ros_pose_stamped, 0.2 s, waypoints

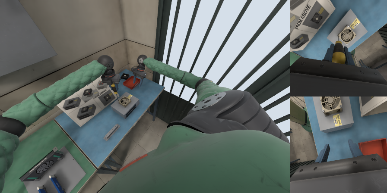R 684 -402 163, -12 41 -91, 96 28 0, 60. L 657 -186 255, 0 0 -100, -70 -72 0, 29. Base. Head -38 50. Camera 125 -54 770, 50 -39 -77, -62 -79 0
right_pose: {position: {x: 0.6837, y: -0.4017, z: 0.1632}, orientation: {x: -0.584, y: -0.782, z: -0.131, w: 0.173}}
right_gripper: {position: 0.0597}
left_pose: {position: {x: 0.6574, y: -0.1861, z: 0.2551}, orientation: {x: 0.927, y: -0.375, z: 0.001, w: 0.000}}
left_gripper: {position: 0.0288}
base: {forward: 0.0000, left: 0.0000, turn_left: 0.000}
head: {pan: -0.664, tilt: 0.872}

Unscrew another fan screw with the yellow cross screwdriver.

right_pose: {position: {x: 0.6839, y: -0.4019, z: 0.1632}, orientation: {x: -0.584, y: -0.782, z: -0.131, w: 0.173}}
left_pose: {position: {x: 0.6569, y: -0.1847, z: 0.2526}, orientation: {x: 0.976, y: -0.217, z: -0.001, w: 0.004}}
left_gripper: {position: 0.0000}
base: {forward: 0.0000, left: 0.0000, turn_left: 0.001}
head: {pan: -0.656, tilt: 0.872}
